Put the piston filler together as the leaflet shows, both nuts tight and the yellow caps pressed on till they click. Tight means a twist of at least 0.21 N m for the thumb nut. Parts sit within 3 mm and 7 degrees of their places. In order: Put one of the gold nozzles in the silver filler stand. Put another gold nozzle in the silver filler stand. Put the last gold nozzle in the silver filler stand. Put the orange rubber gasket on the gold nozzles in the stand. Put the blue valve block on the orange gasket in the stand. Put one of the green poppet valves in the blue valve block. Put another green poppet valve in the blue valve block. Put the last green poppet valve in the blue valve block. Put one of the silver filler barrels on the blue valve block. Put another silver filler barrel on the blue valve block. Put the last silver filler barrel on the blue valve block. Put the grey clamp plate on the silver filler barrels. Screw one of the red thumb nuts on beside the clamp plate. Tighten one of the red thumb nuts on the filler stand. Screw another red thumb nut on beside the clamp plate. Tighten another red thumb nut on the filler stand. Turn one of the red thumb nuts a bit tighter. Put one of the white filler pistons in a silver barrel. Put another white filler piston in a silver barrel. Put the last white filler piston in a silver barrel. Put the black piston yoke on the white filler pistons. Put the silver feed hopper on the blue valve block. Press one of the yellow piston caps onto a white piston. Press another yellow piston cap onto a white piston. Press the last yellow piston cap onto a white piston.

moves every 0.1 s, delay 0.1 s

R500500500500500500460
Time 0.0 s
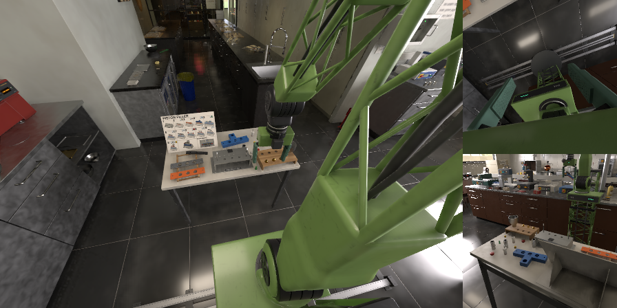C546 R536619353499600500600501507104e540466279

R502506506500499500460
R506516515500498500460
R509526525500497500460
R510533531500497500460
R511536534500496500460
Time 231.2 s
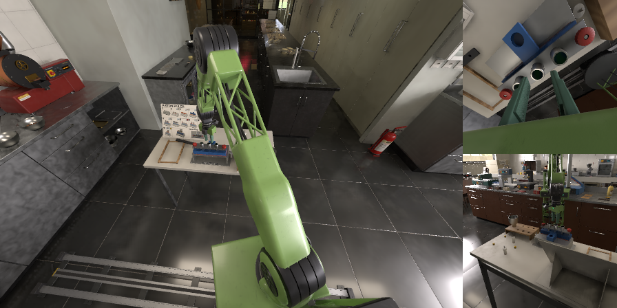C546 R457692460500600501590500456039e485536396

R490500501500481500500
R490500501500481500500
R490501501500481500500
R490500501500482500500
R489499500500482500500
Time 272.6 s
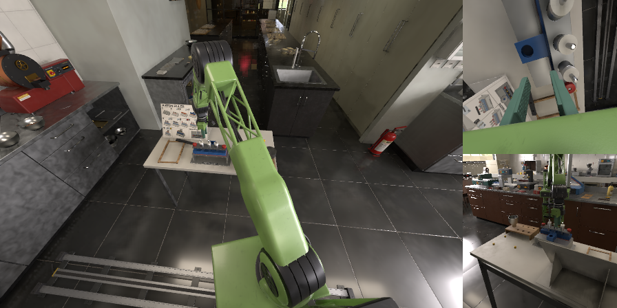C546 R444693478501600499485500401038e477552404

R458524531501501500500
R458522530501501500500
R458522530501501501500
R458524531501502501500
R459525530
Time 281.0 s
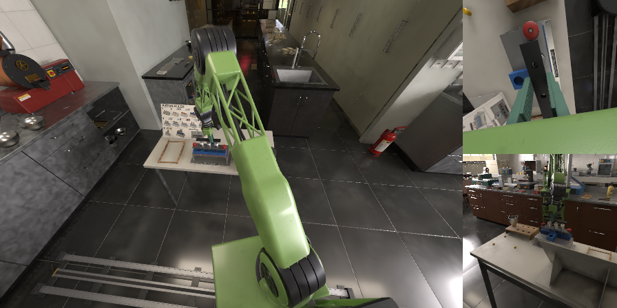C546 R464692459515599500491501400025e484536396

R500505500
R500505500
R500505500
R500505500
R501505500
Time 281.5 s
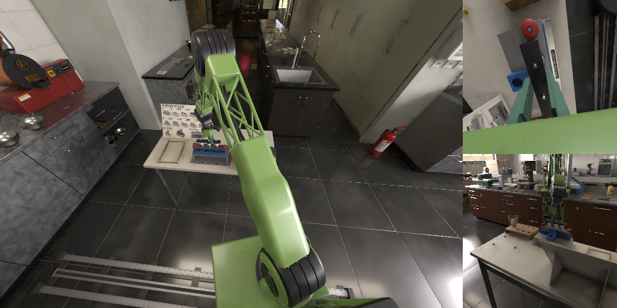C546 R464695459515599500491501400025e483538397

R501505500
hold
R500500500
hold
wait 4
R500500500500500500514
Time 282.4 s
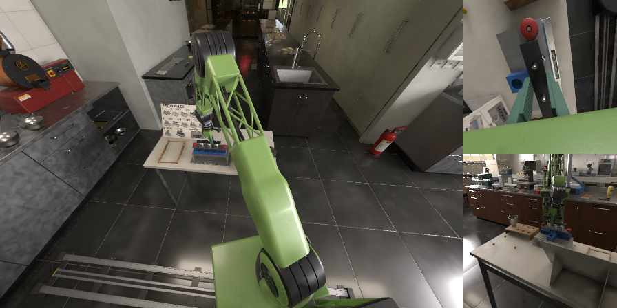C546 R464695459515599500491502400025e483539398

R500500500500500500507
hold
hold
hold
R500492499
R499482499
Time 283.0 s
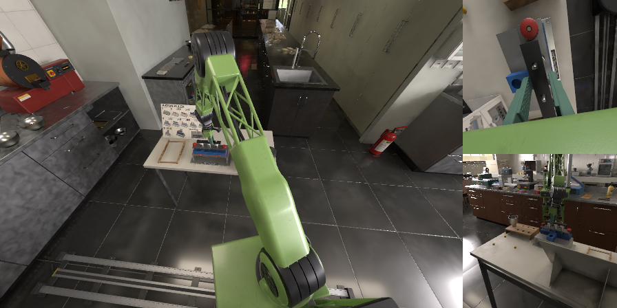C546 R464695459515599500491501400032e483538397

R499482499
R500492500
hold
hold
R513500498500501500540
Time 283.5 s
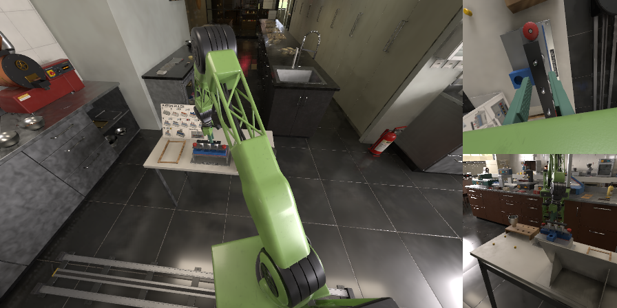C546 R464690459515599500491501400032e484535395

R528501497500502501540
R541500495500503502540
R548498493500503502540
R551498491500503502540
R552498491500504501532
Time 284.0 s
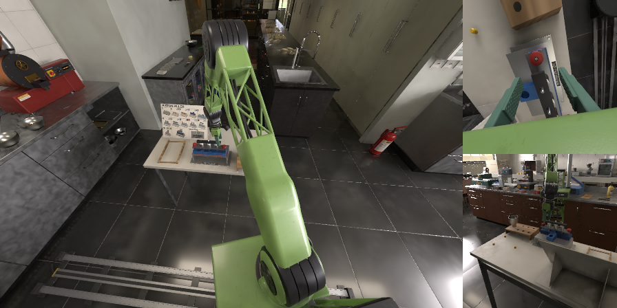C546 R483690457512599500486501401072e499530396

R551498493500504501500
R550498494500503502500
R551500496500503502500
R551500497500504502500
R550498496500504501500
